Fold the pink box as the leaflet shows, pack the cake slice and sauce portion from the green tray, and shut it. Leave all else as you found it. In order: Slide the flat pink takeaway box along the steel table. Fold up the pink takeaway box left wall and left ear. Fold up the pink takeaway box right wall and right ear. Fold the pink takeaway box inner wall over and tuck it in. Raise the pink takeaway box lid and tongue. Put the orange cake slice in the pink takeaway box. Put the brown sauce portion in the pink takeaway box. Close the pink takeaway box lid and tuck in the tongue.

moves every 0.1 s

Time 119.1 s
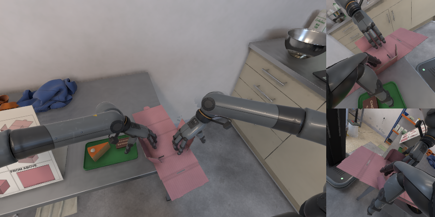C547 R528651334513599489406509467096t517487622i529606623m506607625r482609621e605575293 L477653330495598482407489465096t517513622i529394623m506391624r482393621e394574275

R485496537498505495500 Lm500506502
R484498534503503498500r500499500
R483501529508500501500e484502513
R481502524513495503500 Lm500507502
R482503519514493503500
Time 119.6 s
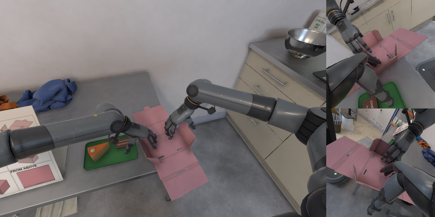C547 R519650351515599496405514470096t517487622i529606623m506607625r482607621e594578302 L477653330495598482407489465096t517513622i529394623m506392624r482393621e394574275

R484506516512493503500
R490510511509495502500 Lm500507502
R495514505
R499513501 L498495493499501503500m500508502
L499472490501501501500
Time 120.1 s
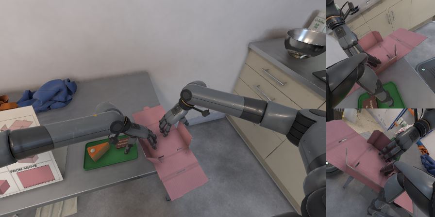C547 R514654357511599510407514465096t517487622i529606623m506606624r482607621e591581303 L476653329495598481407488466096t517513622i529394623m506396625r482393621e393574275

L500453488505501498500m500501501
L500450482507501496500m500495499
L500467469508499495500
Rm500502501 L501491455509496494500m500496499
L502504454508496494500m500498499
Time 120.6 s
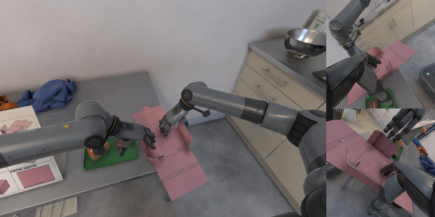C547 R514654356510599510407513465096t517487622i529606623m506606624r482607621e591581303 L477634316502600496407500463096t517513622i529394623m506394625r482393621e381566261

L502505465506497495500e486503470
Rm500503501 L502505476504498497500
L502505480503498497500
Rm500504501 L501506481503498497500e494491488
L501505482504498498500e497467504
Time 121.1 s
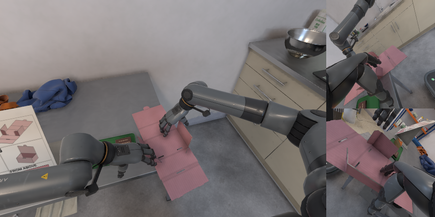C547 R514654357510599510407513465096t517487622i529606623m506606625r482607621e591581303 L478636302509599505409510459096t517513622i529394623m506393624r482393621e375566249

Rm500504501 L501503484504498498500e501454515
Rm500504500 L500503483502499497500e501466510
Rm500505500 L499505482501499497500e498489496
Re498502501 L500505483502499498500e497502491
L500505484503498498500e497505491
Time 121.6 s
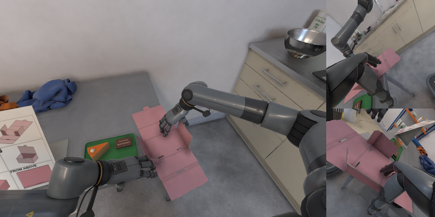C547 R514654357509599510407512465096t517487622i529606623m506607625r482607621e591581303 L478638292512599512411516457096t517513622i529394623m506393624r482393621e374554250

R500508500 L500504485503498498500e497503490
L501508486503499497500e496512486
L501516488505499495500e495528476
L501523489507498493500e496540465
Rm500504500 L501525489508498493500e499544458
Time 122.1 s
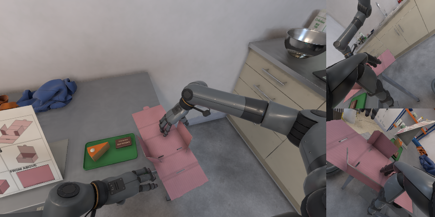C547 R514654357509599510407512465096t517487622i529606623m506607625r482607621e591581303 L479644285519596521414527456096t517513622i529394623m506393624r482393621e372565239

L500524493507498494500e503542457
L501524498506499494500e508541457
Rm500505500 L502522501506499494500e514542452
L501524501506499495500
L500526501506499495500
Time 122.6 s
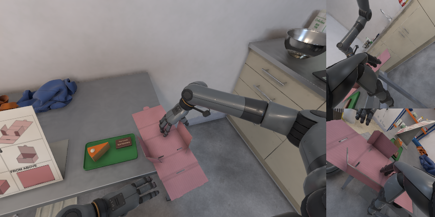C547 R514654357509599510407512465096t517487622i529606623m506607625r482607621e591581303 L481656283529590533419541459096t517513622i529394623m506393624r482393621e378588214

L498533502506499495500
L497543502507499494500
L499548503507500493500
L500546504506501494500
L501529504504500496500
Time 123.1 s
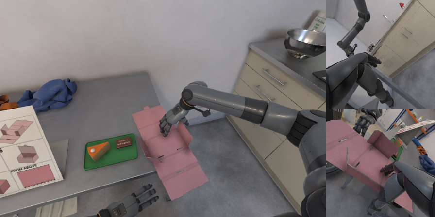C547 R514654357510599510407513465096t517487622i529606623m506607625r482607621e591581303 L481677285539582543424555465096t517513622i529394623m506393624r482393621e408611188

L500511502
L500502501500500500500
hold
L501500502
L513504509500497500500
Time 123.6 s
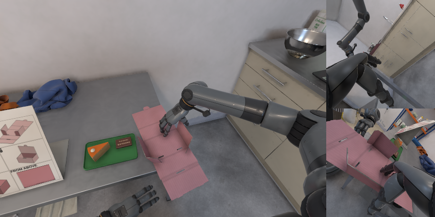C547 R514654357510599510407513465096t517487622i529606623m506607625r482607621e591581303 L481680285540580545425556466096t517513622i529394623m506393624r482393621e412613188

L527508516500494500500
Rm500505499 L536507519499495501500
L536502519
L530491511
Rm500504500 L522480503
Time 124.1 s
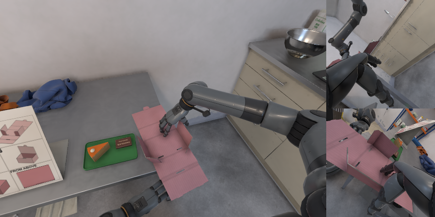C547 R514654357510599510407513465096t517487622i529606623m506608624r482607621e591581303 L498681293536581546427555461096t517513622i529394623m506393624r482393621e419620195

L511472498500503500500
Rm500504501 L502468499500507501500
L495468503499509501500
Rm500503501 L493469508499510501500
L491470512499509501500r500499501
